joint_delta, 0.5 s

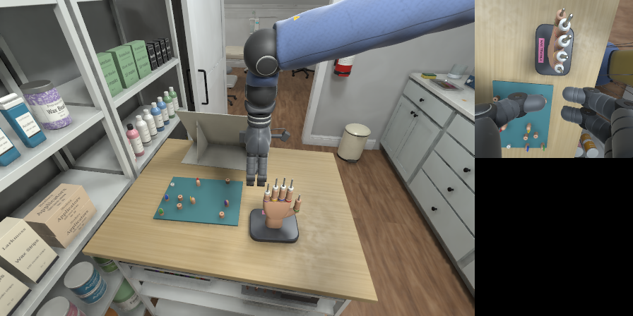R joints 122 28 -116 118 -68 24 3, 633 -75 1111, -8 1 -100, -99 9 8, 22, tips 0 -23 159, 15 21 160, -15 21 160. Torso joints 739. Camera 141 -9 1568, 79 -2 -61, -3 -100 0

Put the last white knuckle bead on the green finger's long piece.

R433371493359527487496501t500501500i500499500m500500500 T501
